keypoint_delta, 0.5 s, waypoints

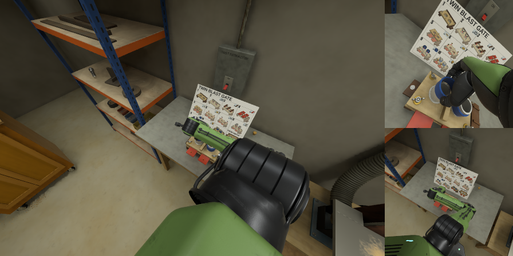R 43 639 454, 2 100 -1, 54 0 84, 49, tips 15 15 124, 24 79 125, 6 79 125, -10 43 56. Base. Head -49 52. Camera 781, 0 78 62, 100 0 0

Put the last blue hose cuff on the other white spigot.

R500507501508501512492501487t501514498i499493499m500492498r500500500 B500500500
